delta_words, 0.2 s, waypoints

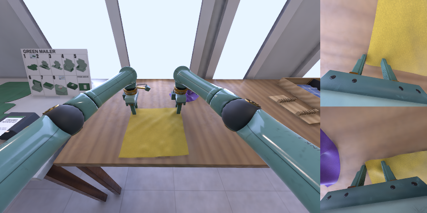R 105 436 465, 0 100 -2, 1 -2 -100, 44. L -148 436 460, 0 100 -1, 0 -1 -100, 44. Base. Head 0 42. Camera 449, 0 67 74, 100 0 0

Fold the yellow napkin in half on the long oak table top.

R left 1 down 4 open 1 L down 4 tipaway 0 open 1 B500500500 E501500
